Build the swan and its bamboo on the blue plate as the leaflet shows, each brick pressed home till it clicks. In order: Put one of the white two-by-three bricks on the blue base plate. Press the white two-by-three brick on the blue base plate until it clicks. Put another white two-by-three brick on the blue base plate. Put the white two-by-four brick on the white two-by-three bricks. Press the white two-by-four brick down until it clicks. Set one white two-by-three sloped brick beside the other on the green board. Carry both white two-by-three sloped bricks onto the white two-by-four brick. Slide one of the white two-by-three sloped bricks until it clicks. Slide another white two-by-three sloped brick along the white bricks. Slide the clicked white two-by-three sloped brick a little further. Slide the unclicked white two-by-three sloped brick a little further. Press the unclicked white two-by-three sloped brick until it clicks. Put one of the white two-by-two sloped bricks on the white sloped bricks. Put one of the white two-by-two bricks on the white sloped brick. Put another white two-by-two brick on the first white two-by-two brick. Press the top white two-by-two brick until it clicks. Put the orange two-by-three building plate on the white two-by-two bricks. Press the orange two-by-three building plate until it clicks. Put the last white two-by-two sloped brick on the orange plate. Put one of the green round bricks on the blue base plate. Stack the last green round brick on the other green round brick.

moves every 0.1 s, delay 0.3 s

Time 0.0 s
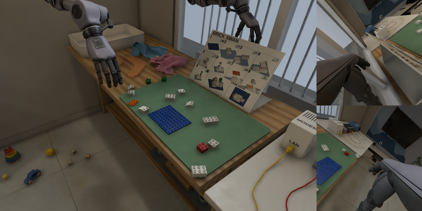C536 R456590418500600500556500417096t515488623i526605624m505606625r484606622l460602603e386531497 L618600532500600500444500583096t515512623i526395624m505394625r484394622l460398603e559559619

hold
L500491498
L500477496
L500463493
L498454489
L498448483
L504499501500500500500
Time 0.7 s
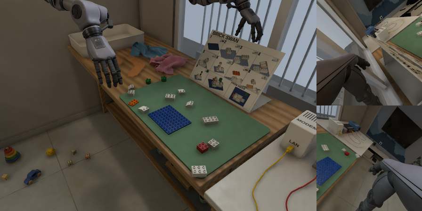C536 R456590418500600500556500417096t515488623i526605624m505606625r484606622l460602603e386531497 L617592531499600500444500583096t515512623i526395624m505394625r484394622l460398603e562558619

hold
hold
hold
hold
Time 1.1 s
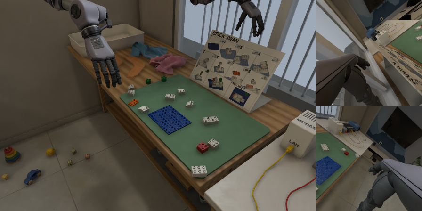C536 R455590417500600500556500417096t515488623i526605624m505606625r484606622l460602603e386531497 L616587529500600499444501583096t515512623i526395624m505394625r484394622l460398603e564558618

L503499501
L501498499
R502501501 L496499497500500500500
L492500495
L494500496
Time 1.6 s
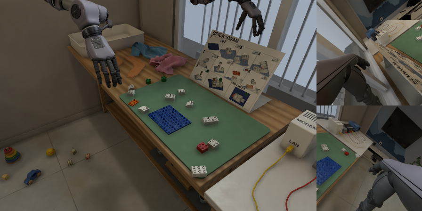C536 R457591418500600500556500417096t515488623i526605624m505606625r484606622l460602603e386531497 L617587529500600499444501583096t515512623i526395624m505394625r484394622l460398603e563559617

hold
hold
hold
L499495497
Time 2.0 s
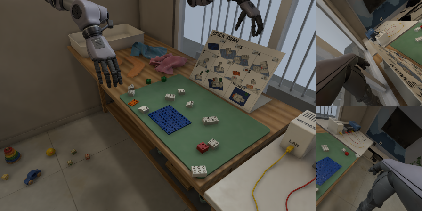C536 R456590418500600500556500417096t515488623i526605624m505606625r484606622l460602603e386531497 L615587527500600499444501583096t515512623i526395624m505394625r484394622l460398603e559561614

L497490494
L495485491
L494480488
L493476486
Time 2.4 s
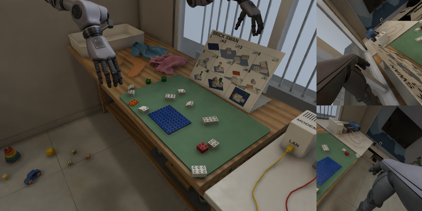C536 R456591418500600500556500417096t515488623i526605624m505606625r484606622l460602603e386531497 L614585526500600499444501583096t515512623i526395624m505394625r484394622l460398603e559562611

L493475484
L493476485501500500500
L494478487
L495482490
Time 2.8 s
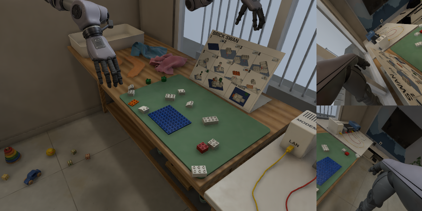C536 R456591418500600500556500417096t515488623i526605624m505606625r484606622l460602603e386531497 L611575520500600499444501583096t515512623i526395624m505394625r484394622l460398603e555565598

L497488493
L498494496
hold
hold
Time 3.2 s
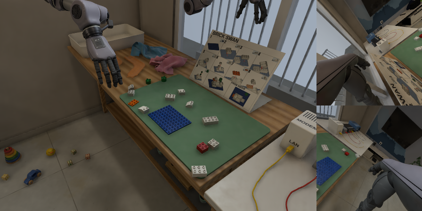C536 R456590418500600500556500417096t515488623i526605624m505606625r484606622l460602603e386531497 L609567516500600500443500583096t515512623i526395624m505394625r484394622l460398603e552567584

hold
hold
B501497500
B502490500
B504482500
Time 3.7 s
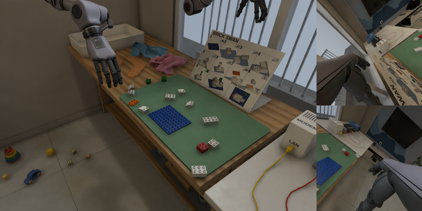C536 R456590418500600500556500417096t515488623i526605624m505606625r484606622l460602603e386531497 L609567515500600500443500583096t515512623i526395624m505394625r484394622l460398603e552567583

B506475500
B507469500
B509463500
B510456500
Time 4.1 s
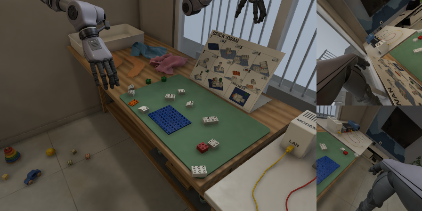C536 R452591413500600500556500417096t515488623i526605624m505606625r484606622l460602603e382531492 L604567511500600500444500583096t515512623i526395624m505394625r484394622l460398603e547567578

B511450500
B513446500
B514441500
B515437500
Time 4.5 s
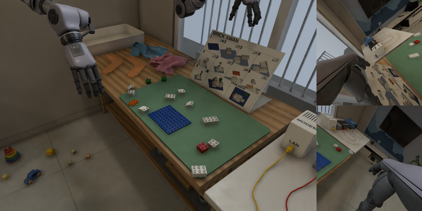C536 R439590399500600500556500417096t515488623i526605624m505606625r484606622l460602603e369531478 L592567497500600500444500583096t515512623i526395624m505394625r484394622l460398603e535567564

B515435500
B516432500
B516431500
B516429500
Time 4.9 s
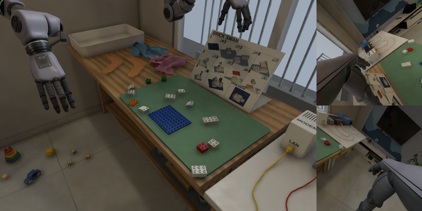C536 R421591379500600500556500417096t515488623i526605624m505606625r484606622l460602603e351531458 L573567477500600500443500583096t515512623i526395624m505394625r484394622l460398603e516567544

B516428500
B517428500
B517431500
B516432500
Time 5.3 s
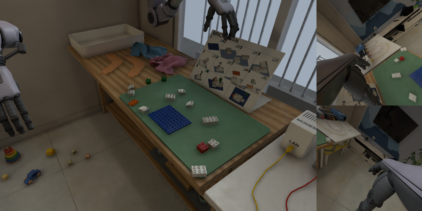C536 R399591356500600500556500417096t515488623i526605624m505606625r484606622l460602603e329531435 L552567454500600500443500583096t515512623i526395624m505394625r484394622l460398603e495567521

B515435500
B514438501
B514442501
B512448500
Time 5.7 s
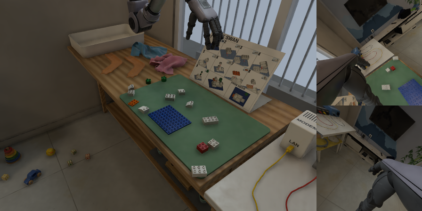C536 R379590334500600500556500417096t515488623i526605624m505606625r484606622l460602603e309531413 L531567432500600500443500583096t515512623i526395624m505394625r484394622l460398603e475567499

B511452500
B510457500
B508464500
B507471500
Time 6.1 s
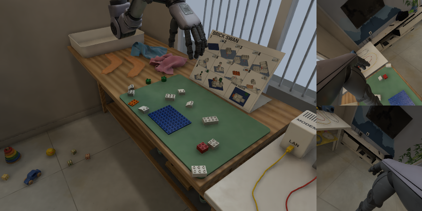C536 R363590317500600500556500417096t515488623i526605624m505606625r484606622l460602603e293531395 L515567414500600500443500582096t515512623i526395624m505394625r484394622l460398603e459567481

B505477500
B504483500
B502490500
B501497501
